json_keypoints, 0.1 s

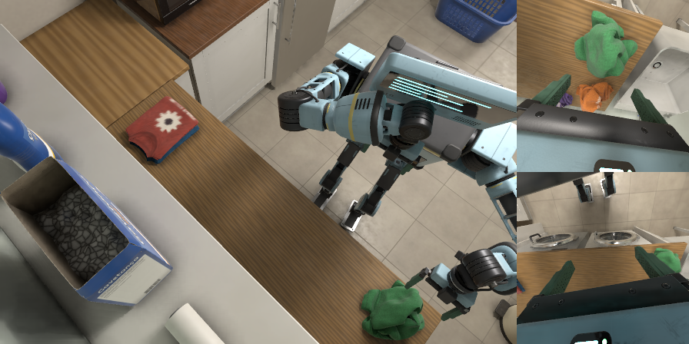R 299 1 1240, 0 0 -100, 0 100 0, 110. L 535 309 1093, 42 -7 -91, 16 99 0, 110. Base. Camera 858 -67 2134, -33 -21 -92, -57 82 2
{"right": {"points": [298.7, 1.4, 1359.6, 298.8, -63.5, 1239.5, 298.8, 66.5, 1239.6]}, "left": {"points": [484.3, 317.0, 1202.0, 545.0, 373.3, 1093.6, 524.1, 245.0, 1093.2]}, "base": [0.0, 0.0, 0.000]}

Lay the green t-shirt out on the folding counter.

{"right": {"points": [298.9, 1.3, 1359.5, 299.0, -63.8, 1239.5, 299.0, 66.2, 1239.5]}, "left": {"points": [485.2, 316.7, 1196.1, 545.4, 370.5, 1087.5, 525.4, 247.1, 1087.2]}}
